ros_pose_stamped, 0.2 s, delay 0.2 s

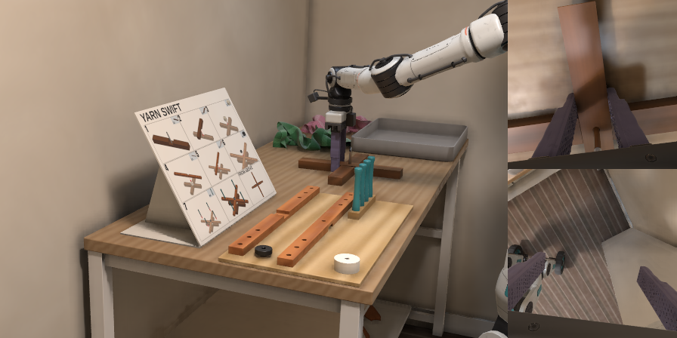R 386 -422 385, 0 0 -100, 0 -100 0, 128. L 603 262 16, 0 -2 -100, 60 -80 1, 40. Base. Camera -950 1469 512, 83 -49 -25, -51 -86 2
right_pose: {position: {x: 0.3859, y: -0.4215, z: 0.3854}, orientation: {x: -1.000, y: 0.000, z: 0.001, w: 0.000}}
right_gripper: {position: 0.1280}
left_pose: {position: {x: 0.6034, y: 0.2623, z: 0.0158}, orientation: {x: 0.949, y: 0.315, z: -0.004, w: 0.008}}
left_gripper: {position: 0.0396}
base: {forward: 0.0000, left: 0.0000, turn_left: 0.000}

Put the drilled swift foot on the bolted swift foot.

right_pose: {position: {x: 0.3858, y: -0.4215, z: 0.3856}, orientation: {x: -1.000, y: 0.000, z: 0.000, w: 0.000}}
left_pose: {position: {x: 0.6048, y: 0.2625, z: 0.0133}, orientation: {x: 0.949, y: 0.315, z: 0.000, w: 0.001}}
left_gripper: {position: 0.0284}
